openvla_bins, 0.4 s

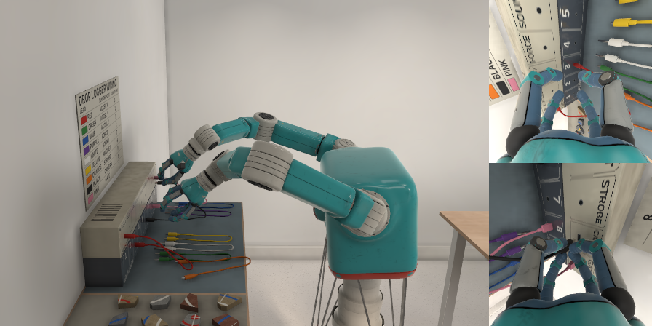R -281 55 1558, -74 65 19, -49 -70 52, 7, tips 0 -16 122, 7 0 117, 0 5 116, -17 0 122. L -215 136 1300, -78 61 16, 43 32 85, 35, tips 0 24 123, 24 0 123, 0 -25 123, -24 0 123. Base. Camera 650, 2 -96 -29

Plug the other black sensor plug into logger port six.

123 129 127 128 126 127 0 128 128 128 128 128 128 128 128 128 128 128 128 128 128 128 128 128 128 71 128 128 128 128 128 128 128 128 128 128 128 128 128 128 128
